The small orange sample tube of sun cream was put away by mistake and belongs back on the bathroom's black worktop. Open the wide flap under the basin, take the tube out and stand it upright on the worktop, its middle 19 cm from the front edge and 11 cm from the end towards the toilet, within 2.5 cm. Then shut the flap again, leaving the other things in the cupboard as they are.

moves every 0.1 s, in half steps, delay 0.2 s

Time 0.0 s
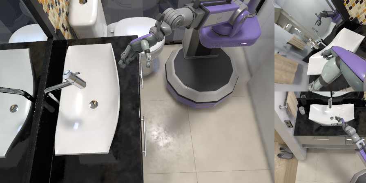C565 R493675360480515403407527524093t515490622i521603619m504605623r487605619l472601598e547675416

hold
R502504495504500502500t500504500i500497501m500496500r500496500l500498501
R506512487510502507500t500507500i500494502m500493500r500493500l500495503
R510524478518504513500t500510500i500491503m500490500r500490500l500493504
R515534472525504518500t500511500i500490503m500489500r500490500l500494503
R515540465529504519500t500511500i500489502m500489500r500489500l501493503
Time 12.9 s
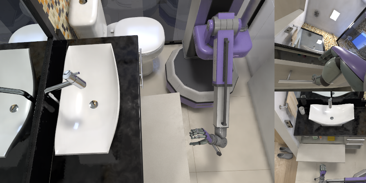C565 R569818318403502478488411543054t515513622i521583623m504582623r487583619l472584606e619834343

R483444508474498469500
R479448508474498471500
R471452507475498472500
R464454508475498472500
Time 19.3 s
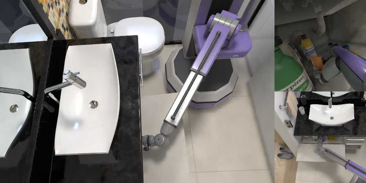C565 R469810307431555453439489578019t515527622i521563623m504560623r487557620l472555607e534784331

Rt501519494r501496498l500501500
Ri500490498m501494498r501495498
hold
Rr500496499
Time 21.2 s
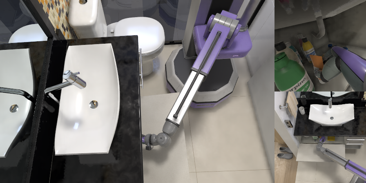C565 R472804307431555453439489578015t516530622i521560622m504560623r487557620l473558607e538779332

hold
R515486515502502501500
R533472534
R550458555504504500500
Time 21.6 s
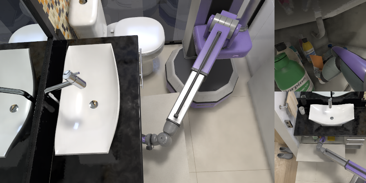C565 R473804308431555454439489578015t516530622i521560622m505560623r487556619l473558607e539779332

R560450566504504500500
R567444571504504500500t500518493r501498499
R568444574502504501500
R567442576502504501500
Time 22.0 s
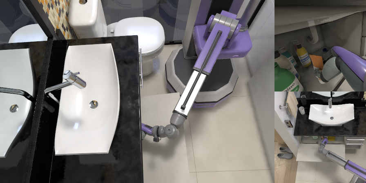C565 R485794321430557457441487579015t516530622i522560622m505560623r488557619l473558607e550770344

R564440578502504501500
R558436576502506501500
R556434577
R552430580500506500500
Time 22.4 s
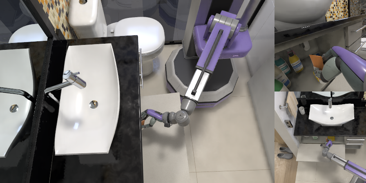C565 R498782337428557460443486581015t516530622i522560622m505560623r488557619l473558607e562760359

R545430581
R536426582500506500500
R530422581500506500500
R519418581500506500500
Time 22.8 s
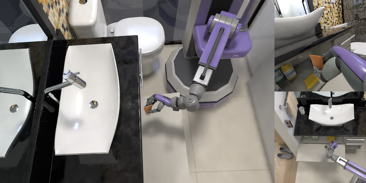C565 R508766356427557462446486583015t516530622i522560622m505560623r488557619l473558607e571748374

R510416581500506500500
R500416579499506502500
R494416578499506502500
R482418580500508500500
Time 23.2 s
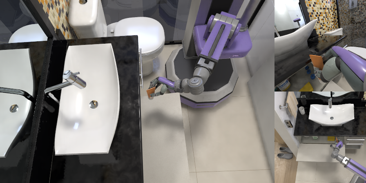C565 R509751370426557464448486585015t516530622i522560622m505560623r488557619l473558607e574735388

R473422580
R463430584502506501500
R456440585501506503500
R444448587501506503500
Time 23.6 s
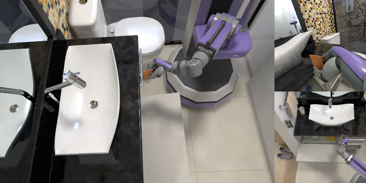C565 R504735387425558467452486586015t516530622i522560622m505560623r488557619l473558607e569722400

R439460584
R432472586
R427480586499502502500
R421488581
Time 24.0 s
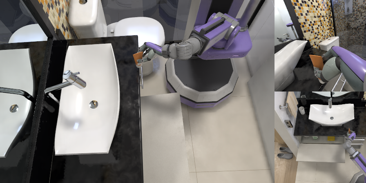C565 R489726407424558469453486587015t516530622i522560622m505560623r488557619l473558607e559715414

R416492576
R410498570
R406504564499500502500
R400514554501498503500
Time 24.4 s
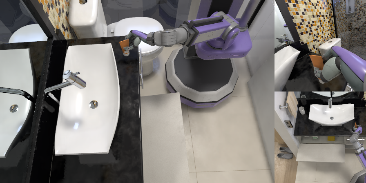C565 R473724421424557469454486588015t516530622i522560622m505560623r488557619l473558607e544713426

R402520544501496503500
R417528529500496500500t501517494m500493497r500498499
R438532516500496500500
R460530506
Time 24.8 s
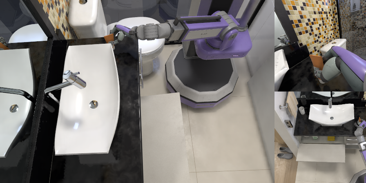C565 R453728430425557467452486586015t516530622i522560622m504560623r488557619l473558607e527716433

R479524502
R491520500
R498516499
R501510498
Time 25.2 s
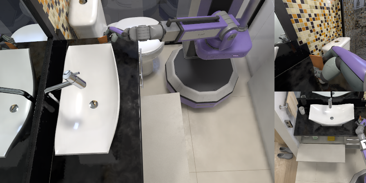C565 R447733431425557466451486586015t516530622i522560622m504560623r488557619l473558607e522720435

hold
R500500500
hold
hold
hold
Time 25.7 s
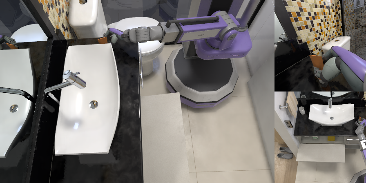C565 R447735431425557466451486586015t516530622i522560622m504560623r488557619l473558607e522722435

R503500499
hold
hold
R501500498
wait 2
Rt500509498i499495499m500497499r500499500
Rt499500500i499500500m500501500r500499500
Rt500499500i500501500r500501500l500501500
Rm500501500
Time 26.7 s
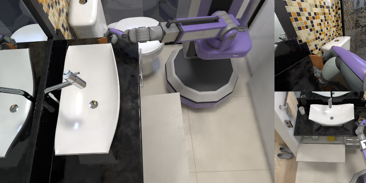C565 R447735431425557466451486586016t516529622i521561622m504561623r488557619l473558607e522722434

Rt500499500i501501500m500501500r500502500l500502500
Ri500501500r500502500l500502500
Rt500495499i500505500m500505499r500505500l500506500
Rt499493500i500510500m500508500r500511500l499511501
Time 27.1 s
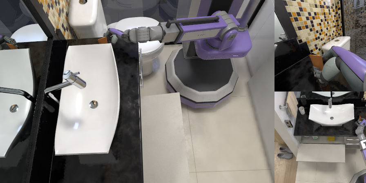C565 R447735431425557466451486586020t516528622i522563623m504563623r488559619l473560607e522722434

Rt499492500i500511500m500511500r500512500l499512500
Rt499493500i500510500m500510500r500513500l500511500
Rt499496500l500509499
Rt500498500
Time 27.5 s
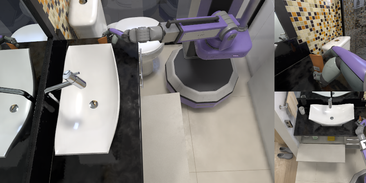C565 R447735431425557466451486586039t515520622i522574623m504574623r488572619l472573608e522722434

hold
Ri499500500l500501500
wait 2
R517486505t500497500i500503500m500503500r500503500l500503499
R537474510502500501500m500504500r500504500
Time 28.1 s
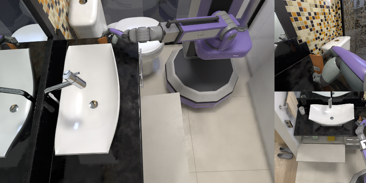C565 R447735431425557466451486586044t515518622i521577623m504577623r488577619l472579607e522722434

R558468506509506504500m500503500
R573472493516512507500
R585484466521514507500
R590496439523514508500
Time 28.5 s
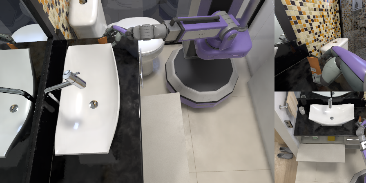C565 R458730432422557473455479587049t515515622i521580623m504580623r488581619l472582606e532719433

R589508421525512509500
R582516418522508510500
R577524416520506509500
R574528412518504508500
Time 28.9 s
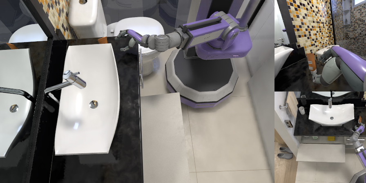C565 R474730421417555488463464586050t515515622i521580623m504580623r488581619l472582606e548725418

R573534414517502510500
R573538414517500510500
R572542416517498510500
R571544418516498509500
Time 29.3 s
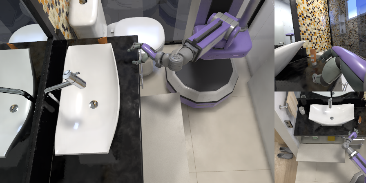C565 R490736405413550497469451581050t515515622i521580623m504580623r488581619l472582606e561735402

R574548421516496509500
R573550423517496510500
R574554426517496510500
R574558428517494510500
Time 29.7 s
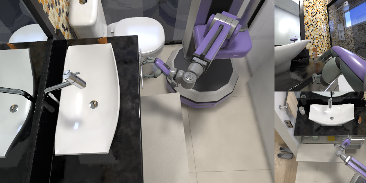C565 R507746387409542502473438573050t515515622i521580623m504580623r488581619l472582606e573748390

R573560429517494510500
R572562431517494510500
R573564434517492510500
R574566437517492510500
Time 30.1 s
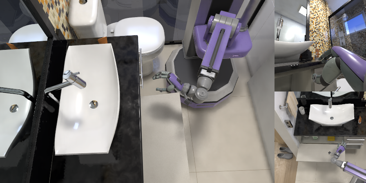C565 R521756374406535503476428565050t515515622i521580623m504580623r488581619l472582606e586763380

R573566438517492512500
R572568436517490512500
R570568437517490512500
R569570439517492512500
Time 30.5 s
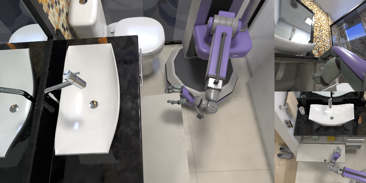C565 R538771360403525501480417553050t515515622i521580623m504580623r488581619l472582606e598779372

R569572439518492513500
R567574438518492513500
R563576436517490512500
R561578435518490514500
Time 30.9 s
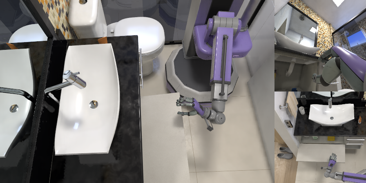C565 R551784349401516499485411542050t515515622i521580623m504580623r488581619l472582606e609796364

R554580437518492514500
R546584435520492515500
R538588434520492515500
R529592434521490518500
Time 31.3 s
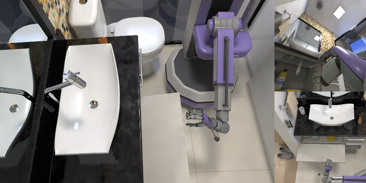C565 R564800336400505495493405530050t515515622i521580623m504580623r488581619l472582606e616816355

R514596434522490520500
R499598438523490521500
R478594446525490522500
R460582456525488522500
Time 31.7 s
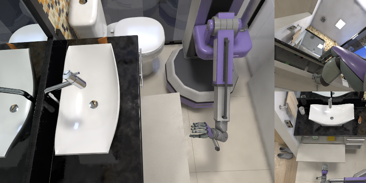C565 R569818322401492489506401516050t515515622i521580623m504580623r488581619l472582606e616839347

R441558470519490517500
R435534484513494510500
R443512495507496505500
R459496499
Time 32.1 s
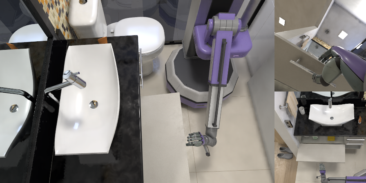C565 R558833313404480481520402502050t515515622i521580623m504580623r488581619l472582606e603855346

R477492498
hold
hold
R499496502
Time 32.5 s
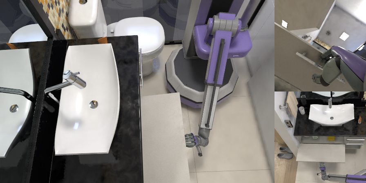C565 R553832313404479479521402501049t515515622i521580623m504579623r488581619l472582606e597855346

Rm500502500
R497486503501500498500
R494476504500500496500
R489464504501500492500m499506501
R485452504500500489500m499511502
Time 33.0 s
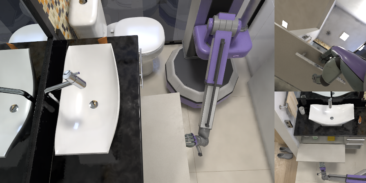C565 R553831313404479479521402501046t515515622i521580623m505572621r488578619l472582606e598853347

R481436504500500485500m498513503
R475422502500500480500i500502500m498515503r499504501
R466410502500500476500m498516502r499505501
R457402503501500474500i500503500m498516501
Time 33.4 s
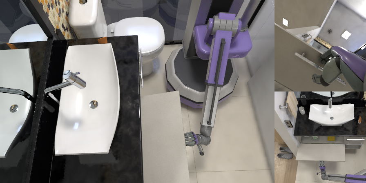C565 R552821313403486480514401500046t515515622i521578623m505574622r488578619l472582606e599841348

R450400504499498473500m498515501r499506500
R444402504499498473500i500504500m498515501
R433406503500500471500m498516501r499508500
R427412503501500474500i501506500m498517501
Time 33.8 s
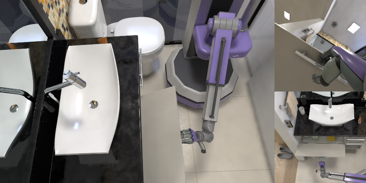C565 R544803313402503479497400500046t515515622i521577623m504576622r487577619l472582606e596819349

R420418502501500474500i501506500m498517501r500509501
R416426502500500476500i501507500m498517501r500509501
R411434502500498476500m498517501r500510501
R407440503500498476500
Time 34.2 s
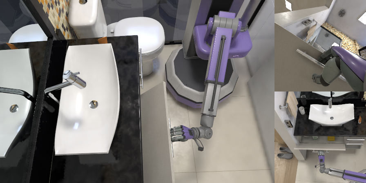C565 R530788312404520480479402499048t515515622i521579623m504578622r487578619l472582606e588798349

R407450503500498476500i500505500m499517501
R411458502499500478500m499516502r500509500
R422468503499500482500
R433476503499500487500i500502500r499509500
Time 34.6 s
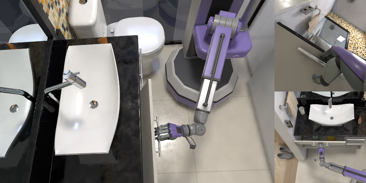C565 R513780312409536480463407499052t515515622i521583623m503580622r488580620l472582606e576783349

R448484503500498489500i500499500
R459488504501498492500i500496500r499507500
R471492502501498494500m500514500
R475494502500500496500m500512500r500502500
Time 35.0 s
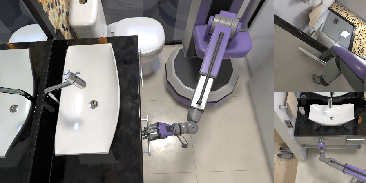C565 R502777312412544480455410498053t515515622i521582623m503584624r487587620l472582606e568777349

R479494502500500496500m500509500r500496500
R482496501500500496500m500507500r500493500
R487498501m500507500r500493500
Rm501507501
